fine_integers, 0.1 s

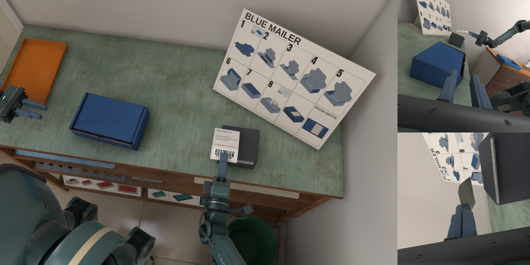R 444 -322 136, 95 30 0, 0 0 -100, 0. L 335 249 115, 22 -97 -9, -95 -24 19, 24. Base. Camera 146 -380 984, 36 17 -92, 44 -90 1
44365,-32167,13572,-13386,9848,-9791,6,33547,24877,11548,15200,-9842,11838,2406,0,0,0

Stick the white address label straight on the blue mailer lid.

43870,-29172,13467,-13364,9890,-9828,28,34505,24103,11462,15722,-10368,11484,2234,-9,-2,0
